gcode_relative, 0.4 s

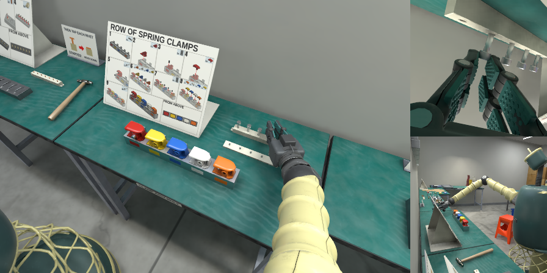R 900 -405 71, 67 70 -25, -72 69 0, 13. Base. Camera 377 -571 637, 48 42 -77, 67 -74 1

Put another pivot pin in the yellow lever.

G91 G1 X-0.5 Y-0.1 Z5.4 A0.0 B0.0 C0.0 S7.4
